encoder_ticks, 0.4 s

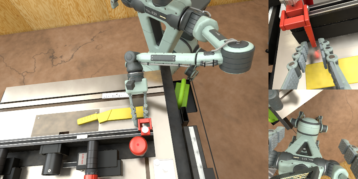R joints 154 9 -106 62 -31 115 -123, 407 -5 380, 0 0 -100, 0 -100 0, 116. L joints 124 45 -118 120 -121 100 114, 586 292 83, 58 58 -57, 71 -71 0, 26. Torso joints 227. Camera 728 490 723, -31 -42 -86, -66 74 -12
3798,2154,837,2758,1698,3356,654,116,3461,2558,711,3417,675,3187,3343,26,227

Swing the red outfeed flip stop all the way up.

3798,2154,837,2758,1698,3357,654,116,3448,2569,699,3403,651,3166,3332,25,227
